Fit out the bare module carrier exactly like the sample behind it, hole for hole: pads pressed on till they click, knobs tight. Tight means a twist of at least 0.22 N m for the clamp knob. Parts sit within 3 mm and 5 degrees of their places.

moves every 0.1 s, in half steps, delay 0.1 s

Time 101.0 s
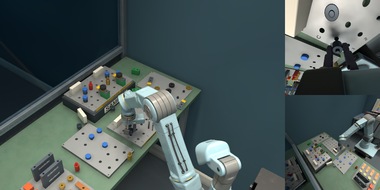C541 R494789515500600500599500516024e524690456

hold
R500506500502500501500
R500512500504500502500
R498516499
R498518499
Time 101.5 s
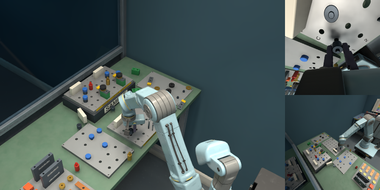C541 R494791514499600501599500516024e523691456

R500520500
R500520500
R498512499
hold
hold
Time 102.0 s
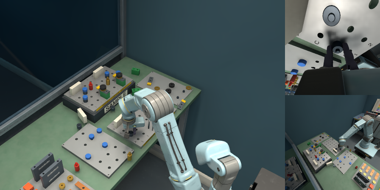C541 R494795515500600501599500516024e522692458

R500500500
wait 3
R500500500500500500510
R500500500500500500508
hold
R500500500
R500494500
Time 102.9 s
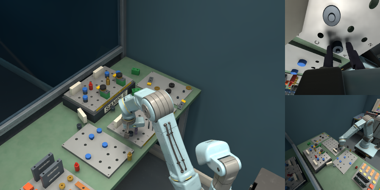C541 R493795515499600501599500516032e522692458

R498476499
R488452493
R468430482
R444436468
R421478454500502500500
